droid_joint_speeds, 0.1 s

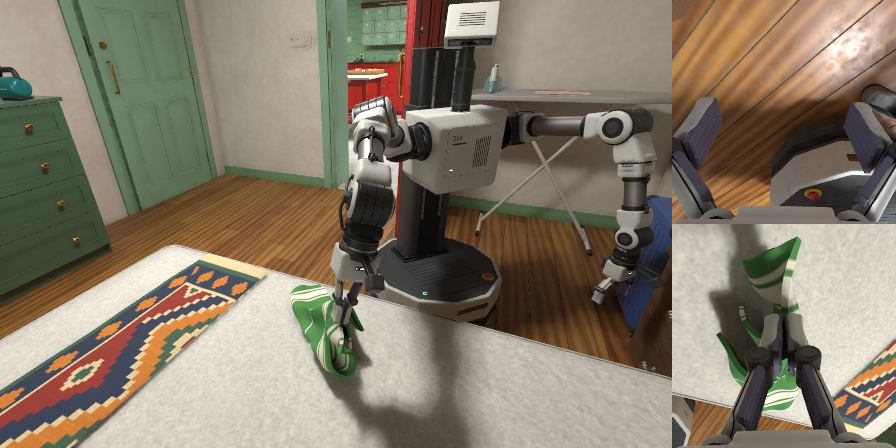R joints 123 36 49 -35 -62 -15, 628 -664 685, 4 -28 -96, -6 -96 28, 3. L joints 107 0 90 0 -17 0, 563 248 407, 0 0 -100, 0 -100 0, 96. Torso joints 326. Camera 1101 -828 1122, -85 29 -45, 33 94 -3

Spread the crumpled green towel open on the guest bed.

[0.38, 0.04, 0.02, -0.48, -0.25, 0.10, 1.00, 0.00, 0.00, 0.00, 0.00, 0.00, 0.00, 0.00, 0.000]
